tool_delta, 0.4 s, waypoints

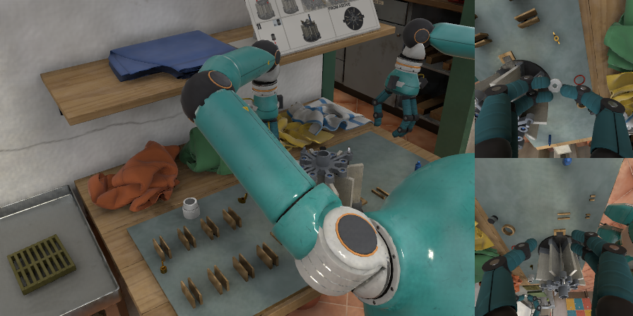R 356 560 1012, -22 97 -13, 51 0 -86, 53, tips 0 -36 145, 12 35 146, -12 35 146. L 38 571 965, 0 100 0, -16 0 99, 11, tips 0 18 130, 12 -13 131, -12 -8 130. Base. Camera 753, -3 53 85, 100 6 0

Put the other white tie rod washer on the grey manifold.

R500500500500500500501t500500500i500501500m500501500 L467487465500500494489t500498499i500504498m500501500
